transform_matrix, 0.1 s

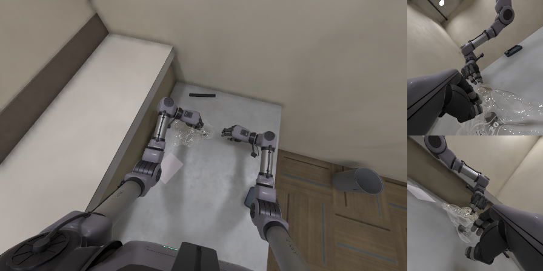R 520 -60 68, 11 56 -82, 19 80 58, 33, tips 15 23 125, 23 71 125, 5 71 125, -11 40 66, -27 38 60. L 529 105 92, 0 -41 -91, 1 91 -41, 0, tips 15 -35 124, 21 -49 125, 5 -46 125, -12 -43 56, -28 -40 51. Base. Camera 216 12 810, 36 8 -93, 21 -98 0
right matrix: -0.976 0.188 0.111 0.520 0.217 0.796 0.565 -0.060 0.018 0.575 -0.818 0.068; gripper: 0.033; thumb: 0.015 0.023 0.125; index: 0.023 0.071 0.125; middle: 0.005 0.071 0.125; ring: -0.011 0.040 0.066; little: -0.027 0.038 0.060
left matrix: -1.000 0.006 0.003 0.529 0.004 0.913 -0.408 0.105 -0.005 -0.408 -0.913 0.092; gripper: 0.000; thumb: 0.015 -0.035 0.124; index: 0.021 -0.049 0.125; middle: 0.005 -0.046 0.125; ring: -0.012 -0.043 0.056; little: -0.028 -0.040 0.051
base: 0.000 0.000 0.000

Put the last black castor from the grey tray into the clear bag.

right matrix: -0.937 0.334 0.102 0.494 0.336 0.784 0.521 -0.090 0.094 0.523 -0.847 0.071; index: 0.022 0.071 0.125
left matrix: -1.000 0.005 0.001 0.527 0.004 0.912 -0.409 0.104 -0.003 -0.409 -0.912 0.092; thumb: 0.017 -0.054 0.118; index: 0.020 -0.039 0.121; middle: 0.005 -0.039 0.121; little: -0.027 -0.039 0.051
